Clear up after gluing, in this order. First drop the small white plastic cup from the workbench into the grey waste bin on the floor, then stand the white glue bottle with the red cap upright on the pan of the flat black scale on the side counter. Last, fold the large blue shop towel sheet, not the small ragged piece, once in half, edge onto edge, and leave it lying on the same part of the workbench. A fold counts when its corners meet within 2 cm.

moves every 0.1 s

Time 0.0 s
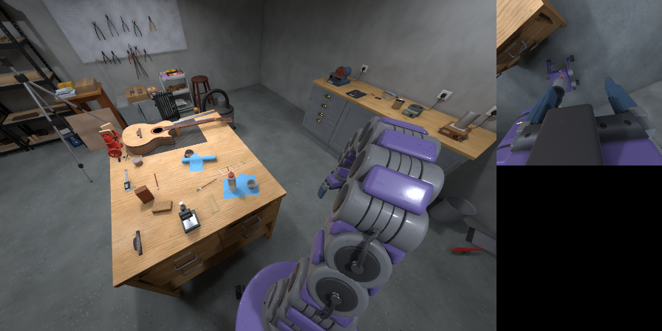C548 R599669355499600500599501515094e581560322 E491548

R499498499
R495500502
R488503508
R478506515
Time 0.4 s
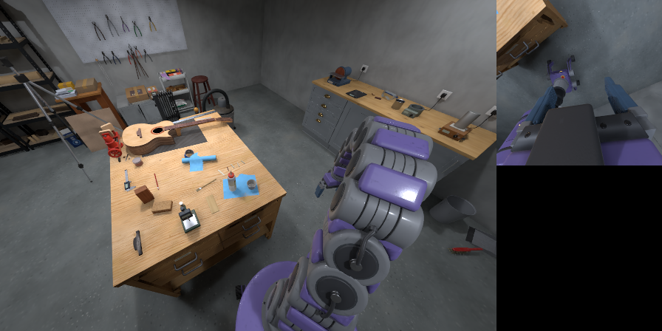C548 R597670357499600499599501515094e579560324 E491548

R469509522
R464512526
R462513528
R461513528501500500500
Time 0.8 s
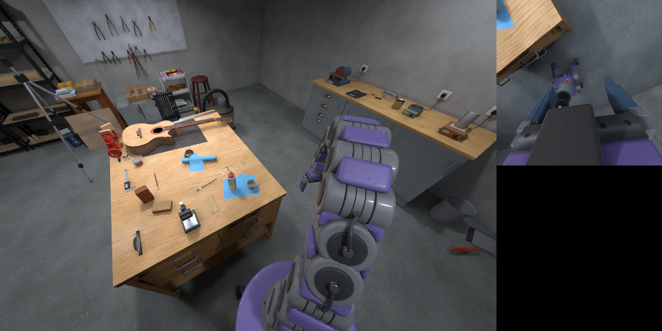C548 R581676370499600499599501515094e568565335 E491548

R460513528
R460514528
R461514528
R461513529
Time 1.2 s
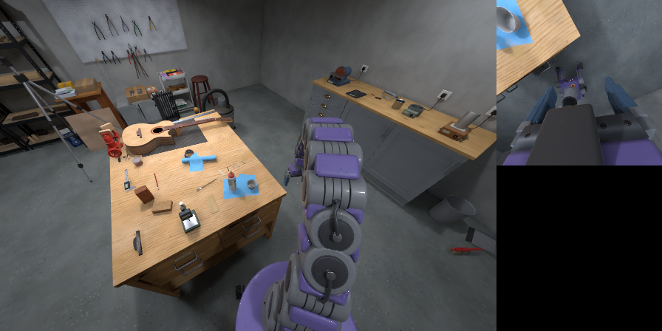C548 R566682382500600499599500514094e556572345 E491548

R461513528501501500500
R461514528
R461513529
R461514528
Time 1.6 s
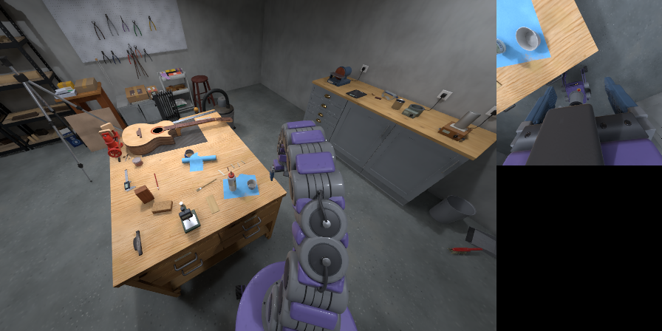C548 R548689396500600499599500513094e544581355 E491548

R461515528
R463517527
R464520527
R465522527
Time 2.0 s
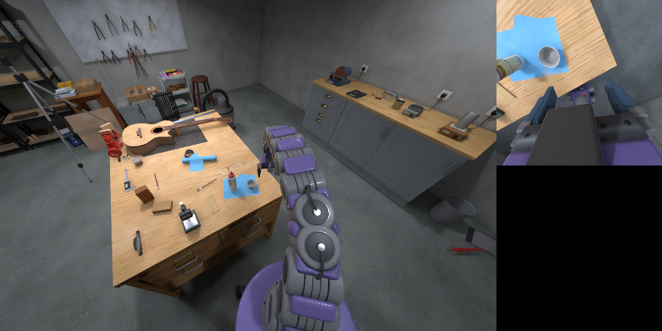C548 R532697409501600498599500513094e534593363 E491548

R467526524
R471529523
R474531520
R481528515
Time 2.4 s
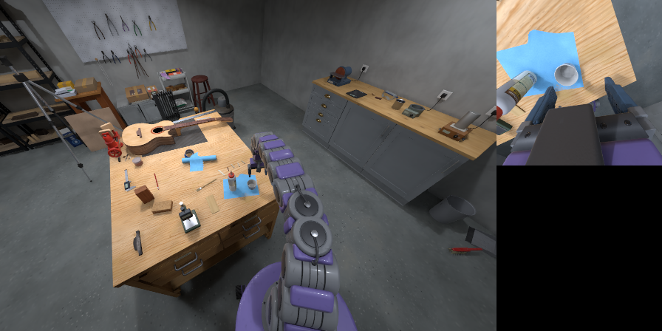C548 R520709418501600498599500513094e529612370 E491548

R488521509
R496512503
R500504500
hold
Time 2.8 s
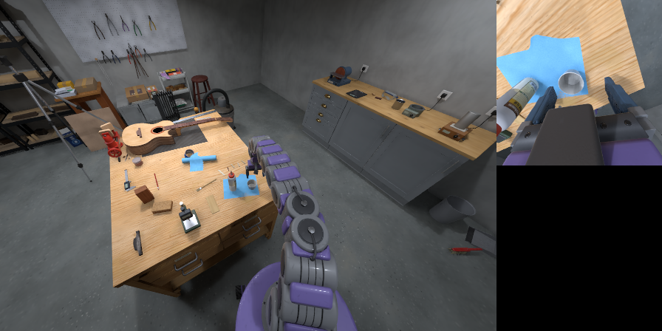C548 R517715420500600499599500513094e527619372 E491548

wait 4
R501498499
hold
R500498499
hold
hold
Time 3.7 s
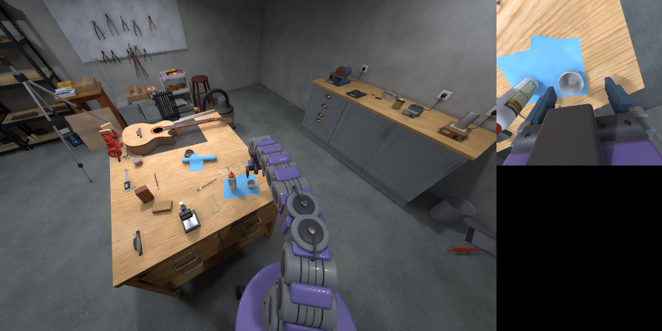C548 R517715420500600500599500513094e527619372 E491548

R495505496
R490513493
R486522492
R485527492
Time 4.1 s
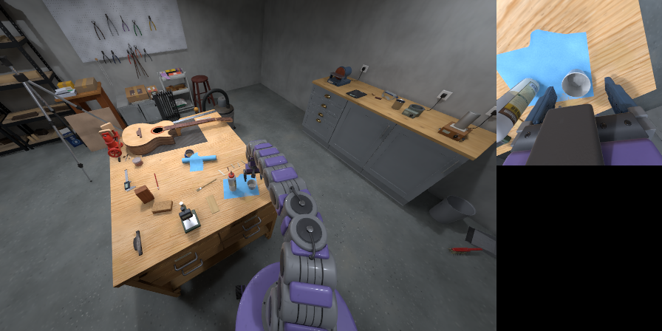C548 R513721418500600499599500513094e524623372 E491548

R489527493
R495524496
R498521497
R500517498
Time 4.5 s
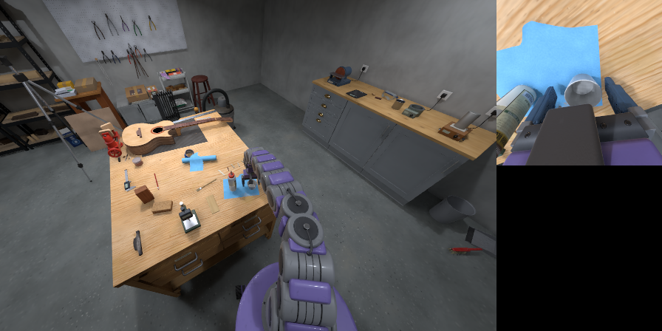C548 R510734416500600499599500513094e522633372 E491548

R501508499
hold
hold
R500499500501500500497
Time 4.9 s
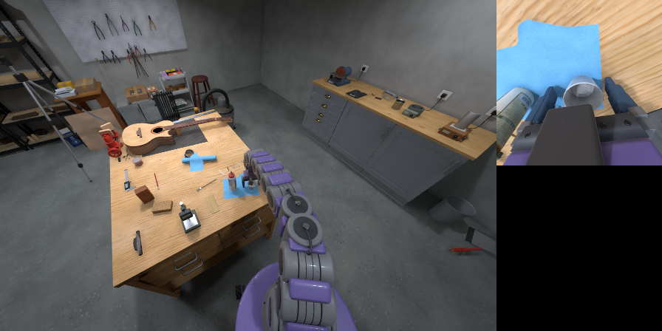C548 R510736417500600500599500513094e522635372 E491548

R500499500
R500498499500500501497
hold
R501498500500500500497
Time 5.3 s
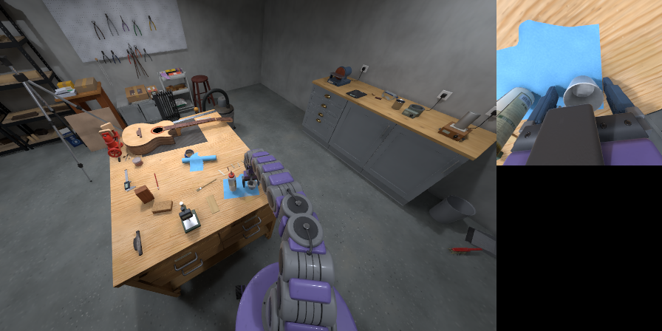C548 R510736417500600500599500513085e523634372 E491548

hold
R500499499500500500497
hold
R501498499500500500497
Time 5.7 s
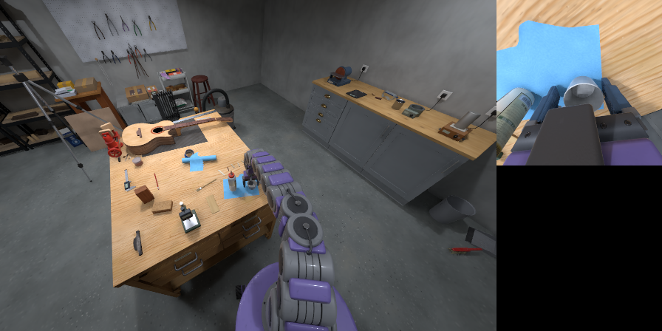C548 R510736417500600500599500513079e523635372 E491548

R501498499
R500499499501500500497
R500499499
R500498499500500500497
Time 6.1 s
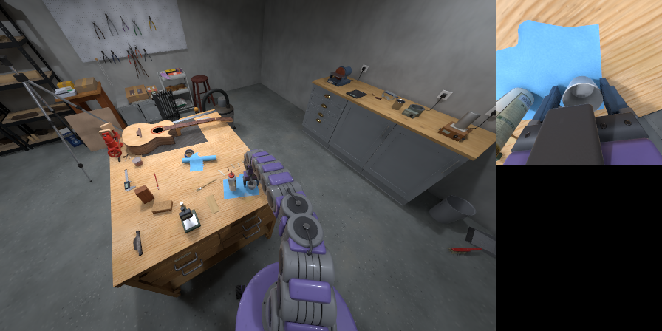C548 R510736417500600500599500513073e522634372 E491548

hold
R501498499500500500497
hold
R500498500500500500497
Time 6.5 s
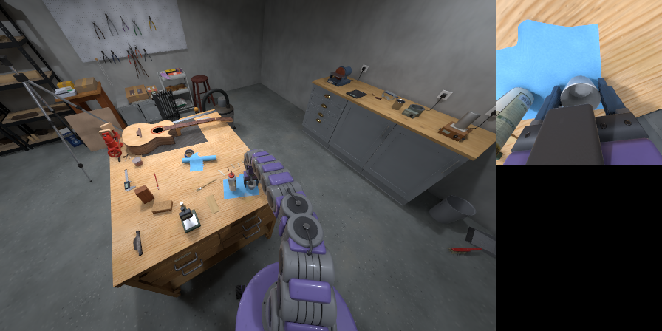C548 R510736417500600500599500513068e523634372 E491548

R500498500
R500499499500500500497
hold
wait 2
R501489499
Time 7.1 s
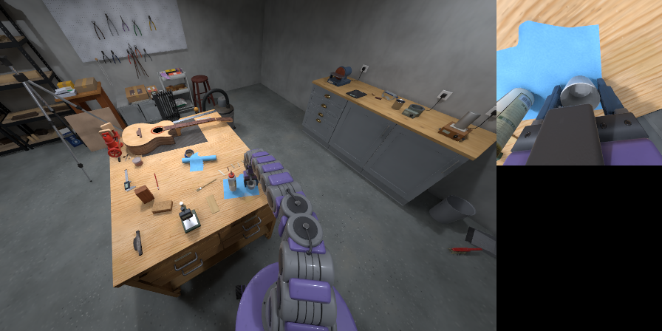C548 R510736417500600500599500513067e522635372 E491548

R501478499
R501464499
R501456496
R504452491
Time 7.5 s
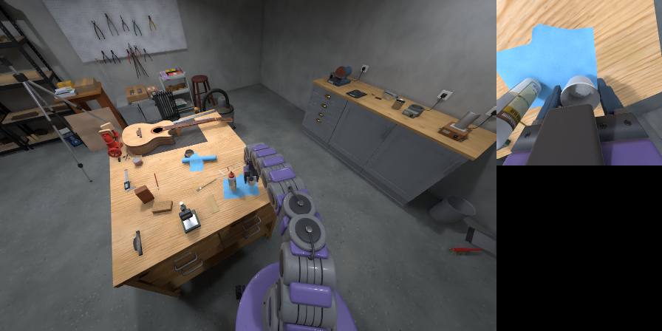C548 R510725416500600500599500513067e522621370 E491548

R506451486
R510454479
R513458474499501500500
R516464467498502500500
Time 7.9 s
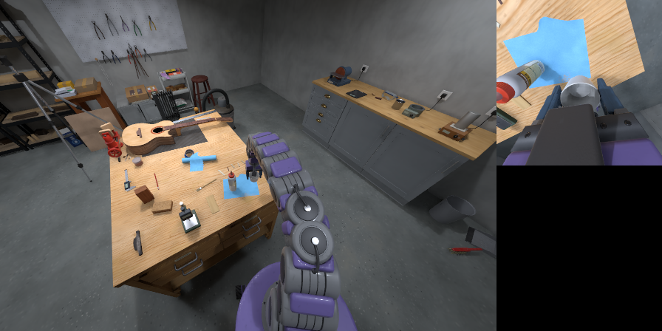C548 R515703408500600501599500512067e522599363 E491548

R519468463498503500500
R521471460
R521474459498502499500
R520476460499503499500
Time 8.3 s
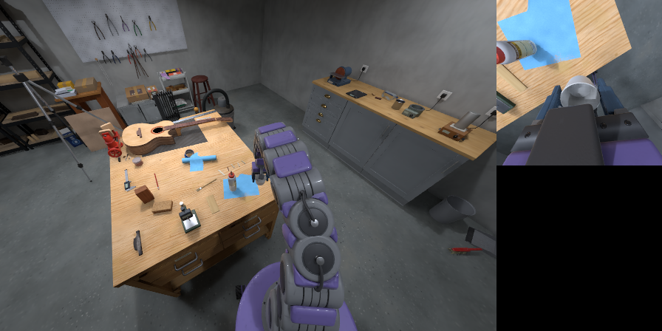C548 R523690392499600501600501509067e524581352 E491548

R519478462
R516482472498501499500e503482483
R511489480498501499500
R506494490
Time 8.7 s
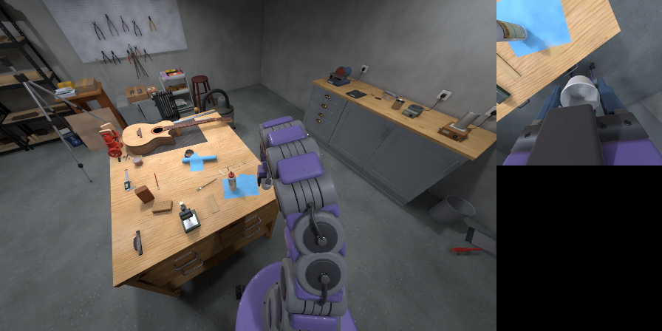C548 R529683380500600501600500506067e526572344 E491548

R502498495
hold
hold
E498500
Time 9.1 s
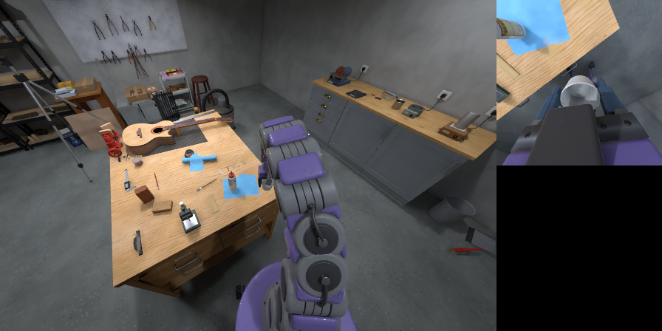C548 R529682379500600500600500506067e526571343 E491548

E484498
E457496
E423493
E392490
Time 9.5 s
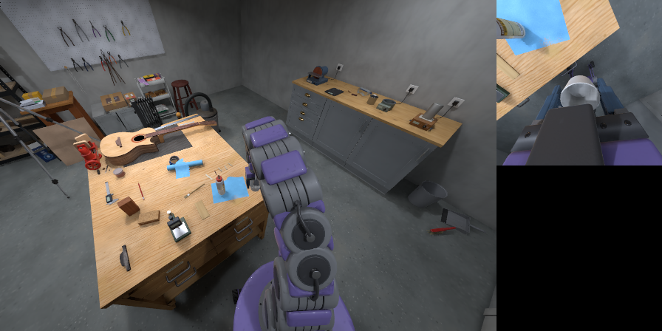C547 R514683381500600500599500517067e514572345 E485547

E370488
E360487
E363487
E380489
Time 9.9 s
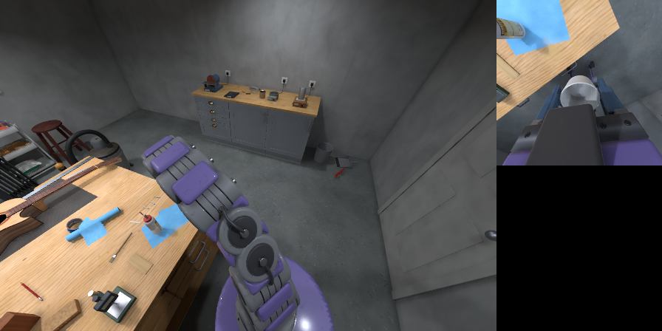C544 R434684364500600500575500566067e453573333 E453544

E408492
E443495
hold
hold
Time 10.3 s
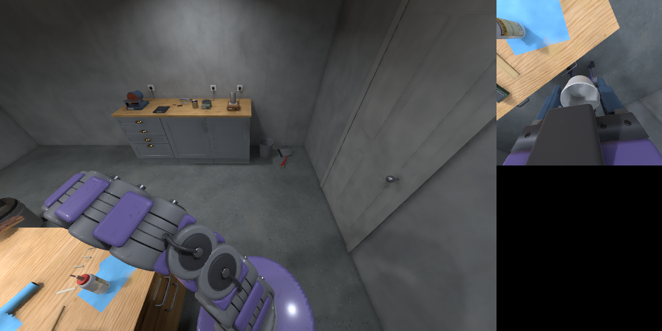C542 R388684326500600500544500590067e417573305 E431542

hold
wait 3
E501500
E514503
E539509
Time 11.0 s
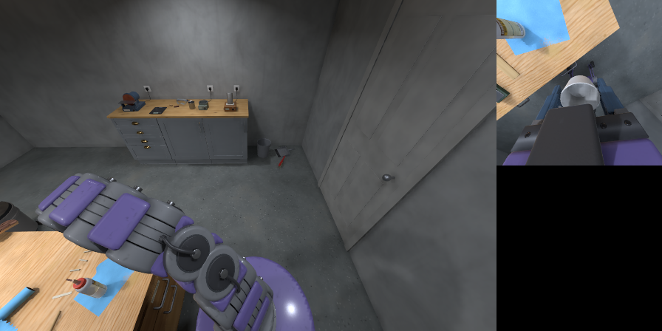C542 R388684326500600500544500590067e417573305 E431542

E572518
E604525
E628531
E642534
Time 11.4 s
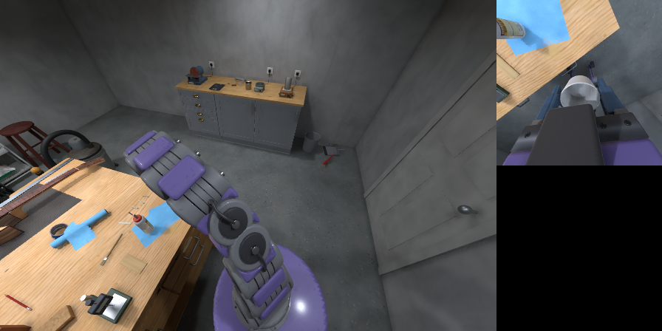C547 R423683358500600500570500572067e445572329 E449547

E644535
E633533
E611527
E580519
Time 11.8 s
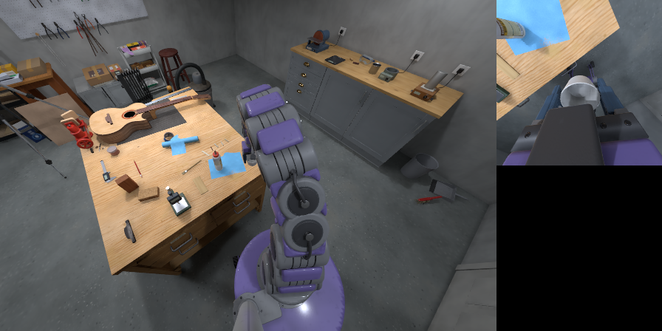C556 R518680382500600500599500514067e517569346 E487556

E546511
hold
hold
hold
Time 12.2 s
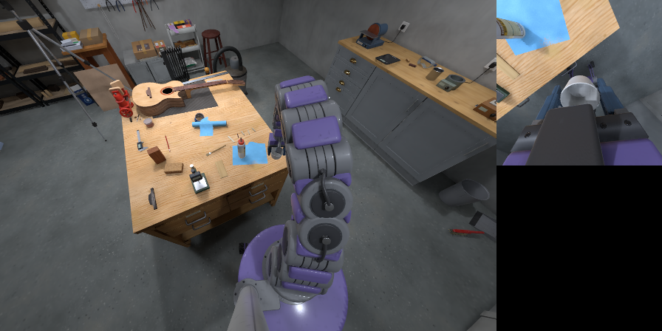C558 R541679379500600500600500498067e535568343 E496558

hold
hold
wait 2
B502497499
B505493496
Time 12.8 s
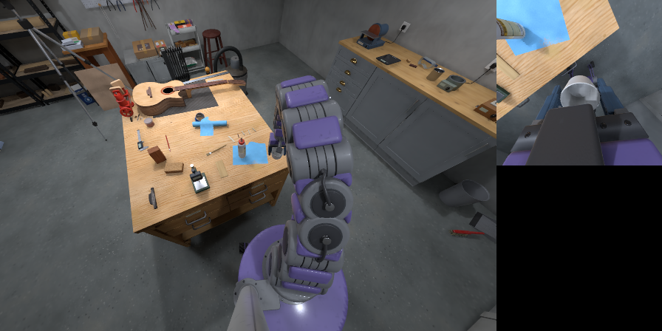C558 R542679379501600500600499498067e536568343 E496558

B508488494
B512483492
B515478489
B517475487
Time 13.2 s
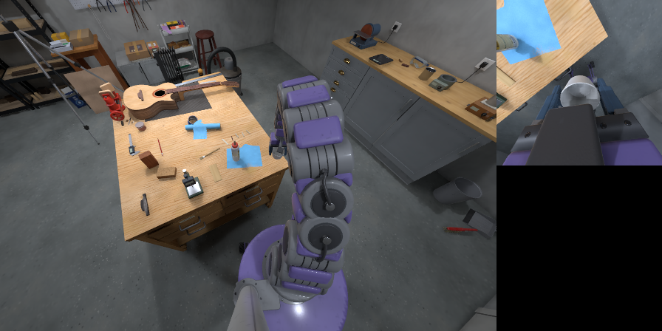C558 R544679379501600500600499498067e536568343 E496558

B520471485
B523467483
B526464482
B528460480
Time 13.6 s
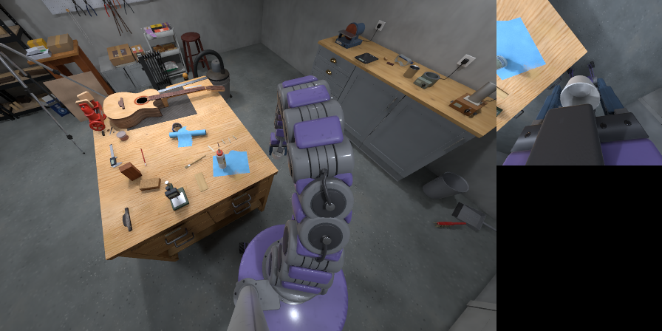C558 R543679379500600500600500498067e535568342 E496558

B530456478
B532453476
B534450475
B536448474
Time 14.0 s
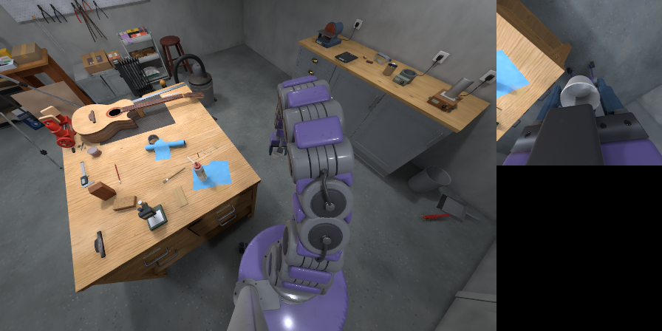C558 R543679379500600500600500498067e534568341 E496558

B537445472
B538444471
B539442471
B540441471
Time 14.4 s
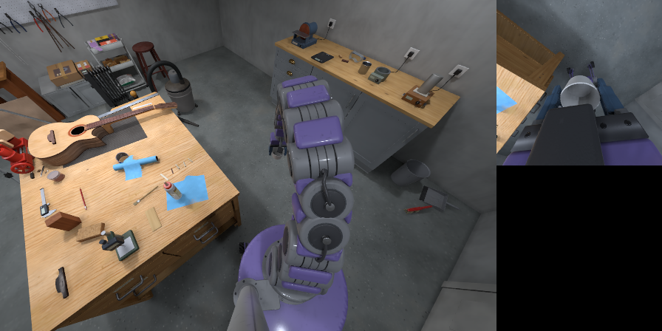C558 R543679379500600500600500498067e533568341 E496558

B541440470
B541439469
B541439469
B541439469
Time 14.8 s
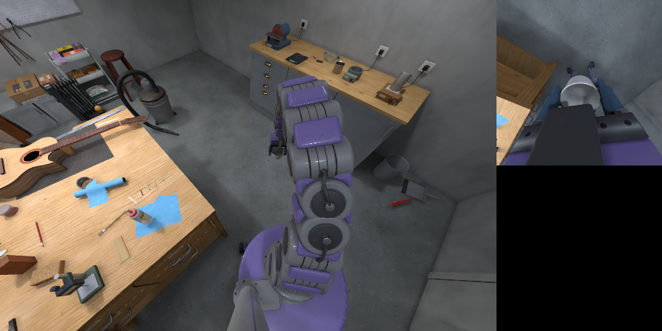C558 R543679379500600500600500498067e537568343 E496558

B540440470
B540441471
B540442471
B538443471
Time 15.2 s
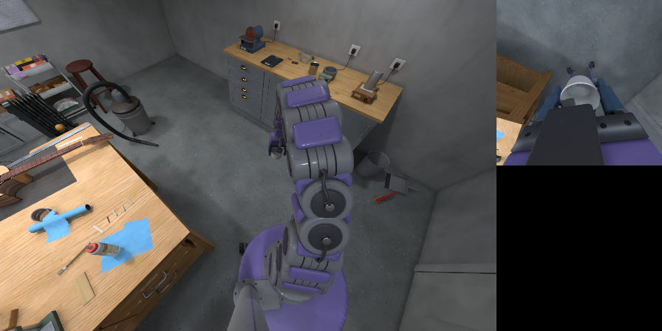C558 R542680378500600500600500498067e532568340 E496558

B536445473
B536448474
B534451475
B532453476
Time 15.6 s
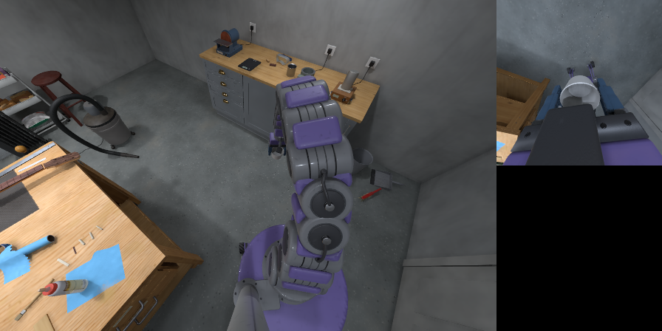C558 R542680378500600500600500498067e531568341 E496558

B530456478
B528460480
B525463481
B522467483
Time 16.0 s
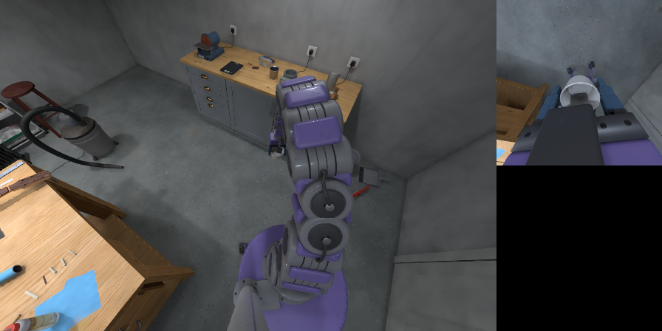C558 R542680378500600500600500498067e532568341 E496558

B520471485
B517475487
B514479490
B512484492
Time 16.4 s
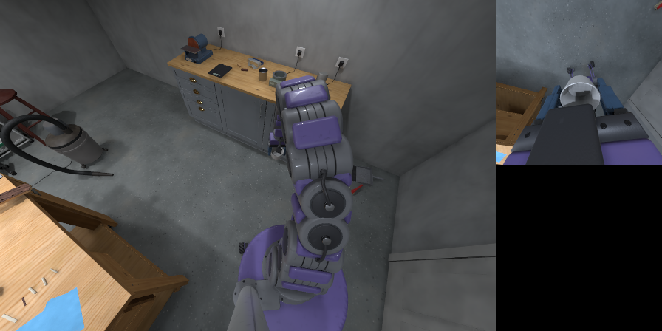C558 R541680378500600500600500498067e532568342 E496558

B509489494
B505493496
hold
B503498499
